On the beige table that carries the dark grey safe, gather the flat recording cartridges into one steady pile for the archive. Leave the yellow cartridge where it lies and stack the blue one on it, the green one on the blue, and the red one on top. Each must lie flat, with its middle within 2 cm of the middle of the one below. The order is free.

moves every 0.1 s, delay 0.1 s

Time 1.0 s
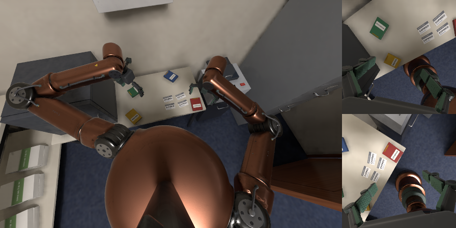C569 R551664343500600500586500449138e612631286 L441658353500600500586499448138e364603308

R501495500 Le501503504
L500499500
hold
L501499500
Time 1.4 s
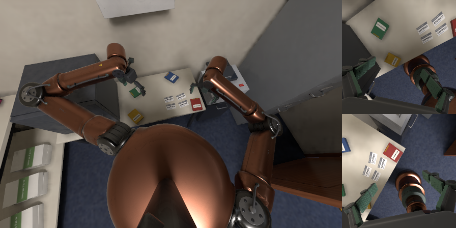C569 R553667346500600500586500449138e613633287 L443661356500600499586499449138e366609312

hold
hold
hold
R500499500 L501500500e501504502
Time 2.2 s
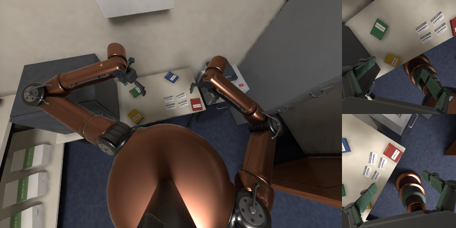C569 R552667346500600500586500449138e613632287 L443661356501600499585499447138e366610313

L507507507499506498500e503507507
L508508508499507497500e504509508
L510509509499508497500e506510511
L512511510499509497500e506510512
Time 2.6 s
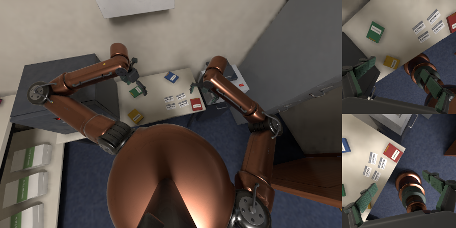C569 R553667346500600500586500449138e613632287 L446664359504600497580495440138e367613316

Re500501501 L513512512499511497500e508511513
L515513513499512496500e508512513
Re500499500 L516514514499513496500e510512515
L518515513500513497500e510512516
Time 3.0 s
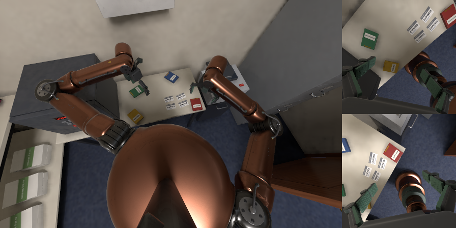C569 R552666345500600500586500449138e613632287 L451669364507600494570491429138e370615320

L519515515500514497500e512511518
L520516515500515497500e514510519
L520516516500517497500e514508519
L521516516501517498500e516508520
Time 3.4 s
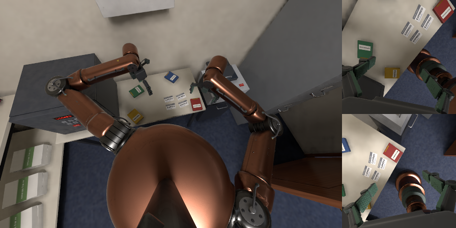C569 R552666345500600500586500449138e613632287 L458675369509599491555488417138e375619327

L521516516502518498500e517505520
L521516517502518499500e517502520
L520516517502518499500e518500520
L519515517502518500500e520498521
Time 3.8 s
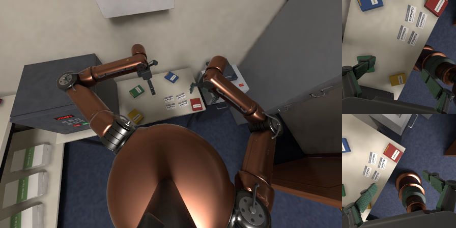C569 R552667346500600500586500449138e613632287 L466681376508599490534488407138e382621336

L518514518503518501500e519494520
L516512518503518502500e520490520
L514511518504518502500e519489518
L512509518504518502500e518488516
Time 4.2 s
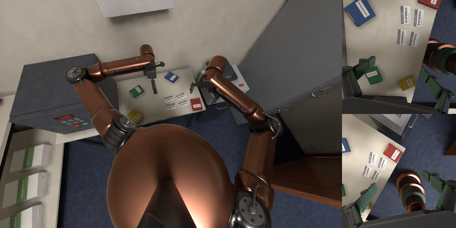C569 R552666345500600500586500449138e613632287 L472686382504600491511491401138e389620344

L510508518504517503500e518489515
L508506519504517504500e519488515
L507505519504516504500e517487513
L504504519504515504500e515485511
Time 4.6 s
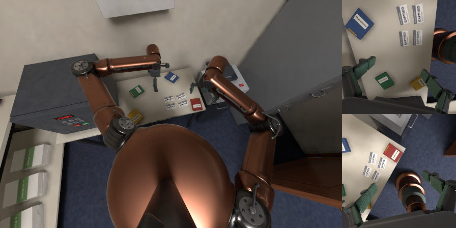C569 R552667346500600500586500449138e613632287 L476690389498600495488495401138e397616350

L502502519504513505500e516485511
L501501518504512505500e515486510
L500500517504511505500e513485508
L499499515503511504500e510487506
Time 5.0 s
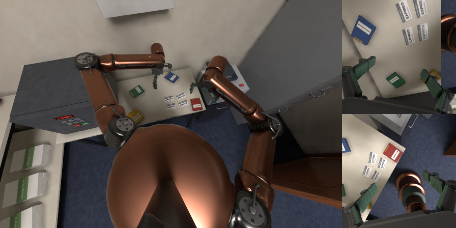C569 R552666345500600500586500449138e613632287 L476691396491600500472498404138e403611355

L498497514503509504500e509489505
L498498512503508504500e508490504
L498497511503506503500e508491504
L498497509502505502500e506492503
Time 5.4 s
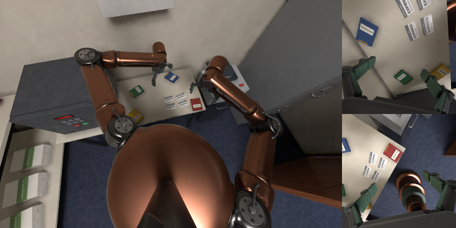C569 R552667346500600500586500449138e613632287 L476691402486599505460499408138e407607357

L498498506501504502500e504496502
L499498504e502497501
L500499502501501501500e502498501
hold
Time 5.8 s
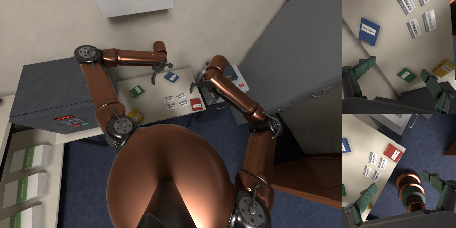C569 R552666345500600500586500449138e613632287 L475689404484599507456499410138e408604357

hold
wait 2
L500499499
hold
hold
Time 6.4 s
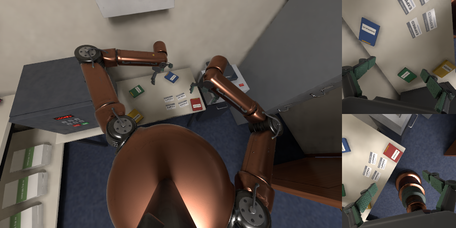C569 R552666345500600500586500449138e613632287 L475689404484598508456500410138e409603358

L500499499
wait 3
R499505491e507495495 L506505508500501500497
R498510481e515491490 L512512517500502500490
R497517470e523487485 L520520528500503501500
R497521463e526485482 L526525535502504502490
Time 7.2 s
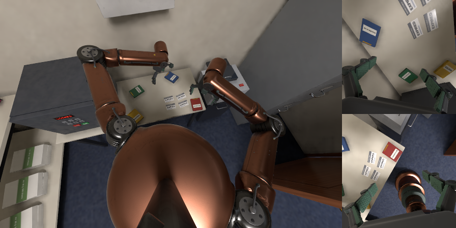C569 R552668343500600500586500449138e615631286 L477691407484598507455499411132e412605359

R496524459e526483481 L529527539502505502500
R496524458e522490481 L530528540502505502491
R496523460e517501483 L529529539502505501500
R497520465e512511485 L529530539503505501500
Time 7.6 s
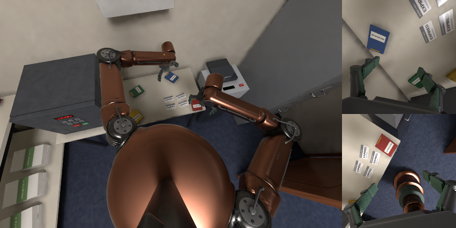C569 R551677329501600501586500448138e624625279 L487701421482598508451498413119e427614366

R498516472 L527532539503505501500
R498512478 L526534538503505501500
R498506487 L523535533503505501500
L519534527503504501500
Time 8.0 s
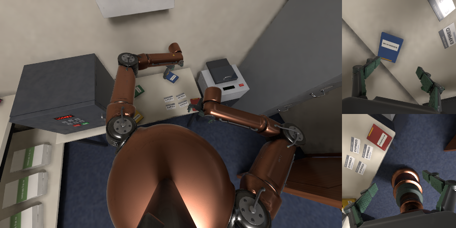C569 R550683317500600501586500449138e627629274 L497713435481598510445498416116e447624369

L513529518503503501500
R500500500 L507524511
L503514505
hold
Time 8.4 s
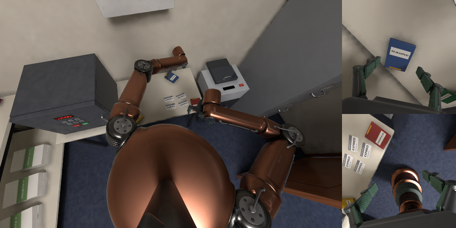C569 R549684316500600500586500449138e628630274 L502724443480597513442499418116e462633367

L500500501
hold
L500500500
hold
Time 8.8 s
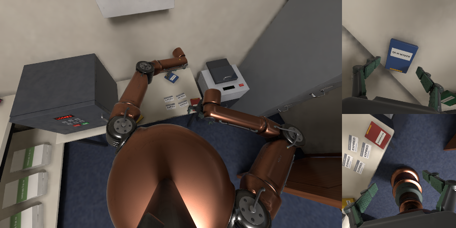C569 R549684316500600500586500449138e628630274 L503726443480597514442500419116e463634366

hold
L501507500500501500500
L502515500500502500500
L503520499
L501518499
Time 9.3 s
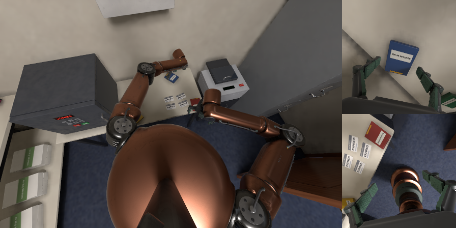C569 R549684316500600500586500449138e628630274 L503730443481597514441500419116e465636366

L501512500
L500507500
L501503500
hold
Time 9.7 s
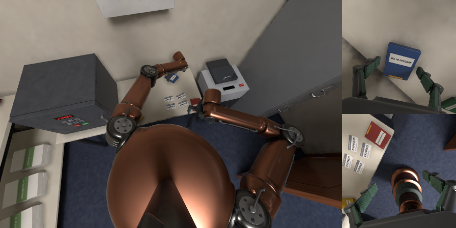C569 R549684316500600500586500449138e628630274 L503734443481597514441500420116e468639364

hold
L499500500500500500464
hold
hold
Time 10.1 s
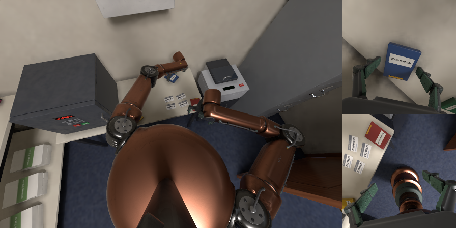C569 R549684316500600500586500449138e628630274 L503734443481597514441500420113e469639364

hold
hold
hold
hold
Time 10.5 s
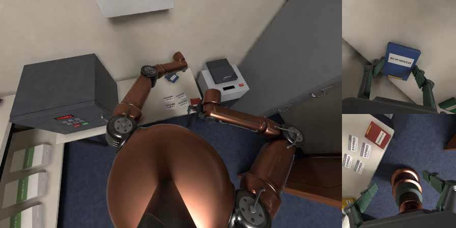C569 R549684316500600500586500449138e628630274 L503734443481597514441500420090e469640364

hold
hold
hold
hold
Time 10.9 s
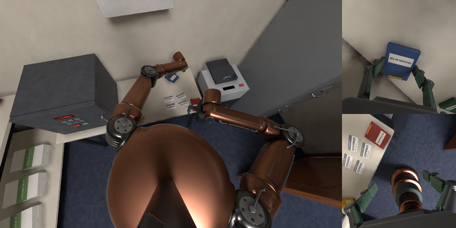C569 R549684316500600500586500449138e628630274 L503734443481597514441500420089e469640364

hold
L500486499
L500473499
L499464500e482476509
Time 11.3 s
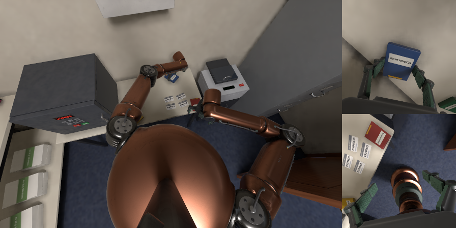C569 R549684316500600500586500449138e627630274 L503732443480597514441500420089e468639364

L500468500e488479506
L500479500e494486504
hold
hold
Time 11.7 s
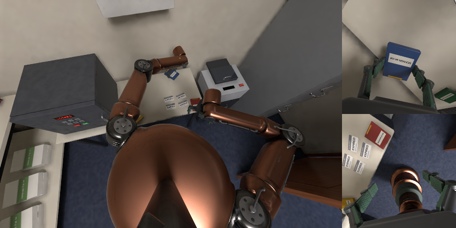C569 R549684316500600500586500449138e628630274 L503722443481597514440500420089e462632367

hold
hold
L495499492500496500500
L489499485500491500500
L483498478500485500500
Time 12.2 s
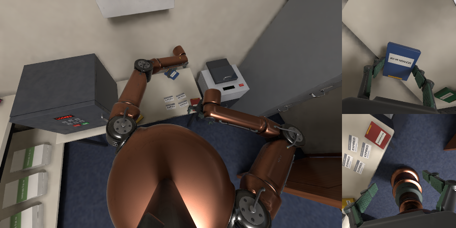C569 R549684316500600500586500449138e628630274 L503722443480597514442500419089e461631367

L481497476500481500500
L480498474499479500500
L480499474499479500500
L479498474499478500500
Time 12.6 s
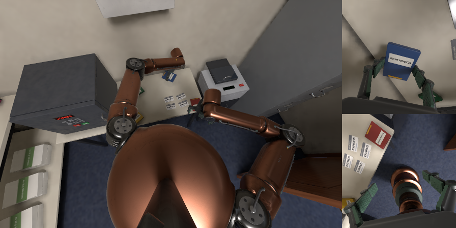C569 R549684316500600500586500449138e628630274 L496722434478597510461501408089e450630368

L479498473499478500500e475493499
L480498473499478500500
L481497473499479500500
L481497474499479500500
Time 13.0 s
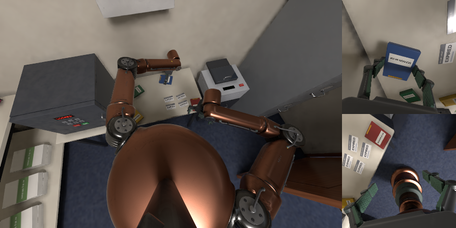C569 R549684316500600500586500449138e628630274 L489721424476597503488501401089e440627367

L480497474499479500500
L480498474499478500500
L480498474499478500500
L479498474499478500500
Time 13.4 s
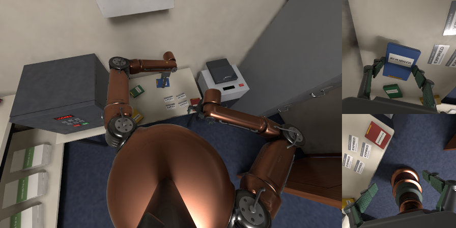C569 R549684316500600500586500449138e628630274 L482720415477597497515500401089e430626365

L479498474499479500500
L479499474499479501500
L480499474499479500500e476490492
L481498474500479500500
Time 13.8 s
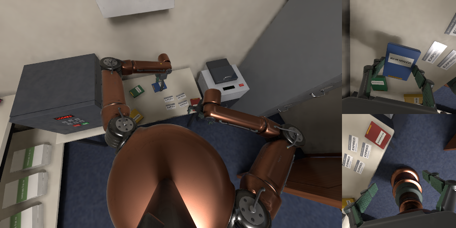C569 R549684316500600500586500449138e628630274 L474720405478597490542500409089e420624362

L481498474500479500500
L480498474499479500500
L480499474499478500500
L481499474499478500500
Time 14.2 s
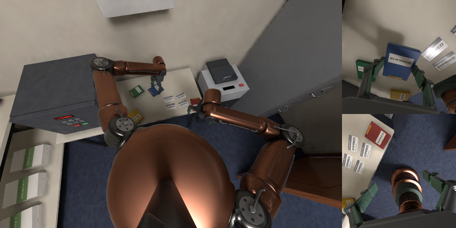C569 R549684316500600500586500449138e628630274 L467720395482597485565500424089e411620359

L480500473499479500500
L481499474499479500500
L480499474500479500500
L481499474500479500500
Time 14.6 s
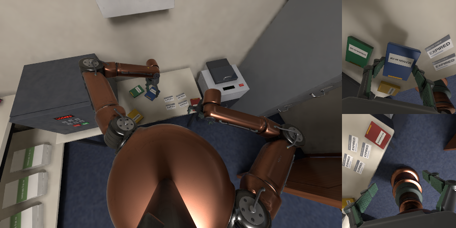C569 R549684316500600500586500449138e628630274 L459720386487597480584500445089e401616353

L480499473500479500500
L479499474499478500500
L479499474499478500500
L479499474499479500500
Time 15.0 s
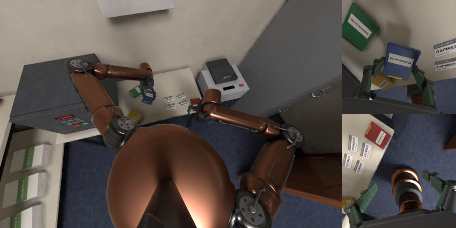C569 R549684316500600500586500449138e628630274 L452720376493597477596500471089e392611347

L480499474500479500500
L480499475500479500500
L481499475500479500500
L481499474499479500500
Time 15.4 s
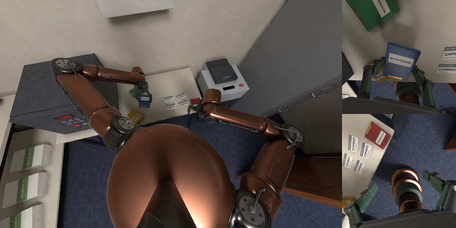C569 R549684316500600500586500449138e628630274 L445720366500597476600500498089e385604339

L481499474499479500500
L481499474500479500500
L481499474500479500500
L480499474500478500500
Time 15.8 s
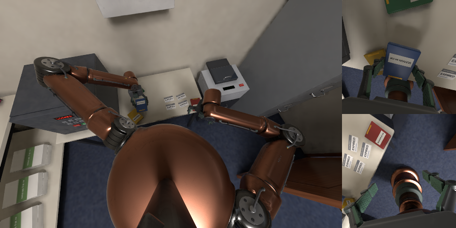C569 R549684316500600500586500449138e628630274 L437720357506597477597500526089e380596332

L480500474500478500500
L480501475500479500500
L481504475500480500500
L482508477499481500500
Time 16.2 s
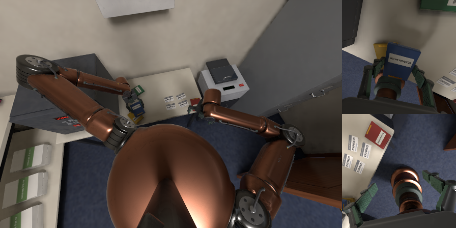C569 R549684316500600500586500449138e628630274 L430720347512597480586500552089e377587324

L484512478499483500500
L488516484500487500500
L493517490500492500500
L497515496
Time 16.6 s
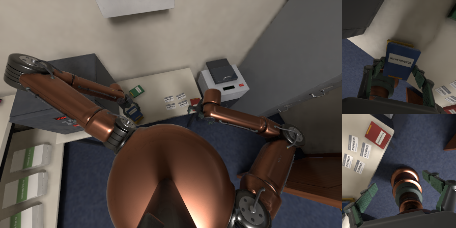C569 R549684316500600500586500449138e628630274 L424724340517597482572500569089e377583321

L499511499
L500508499
L500505499
hold
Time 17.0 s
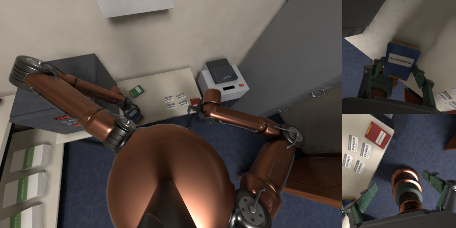C569 R549684316500600500586500449138e628630274 L423729338517597483570500572089e376587323

hold
hold
L500501500500499500523
hold
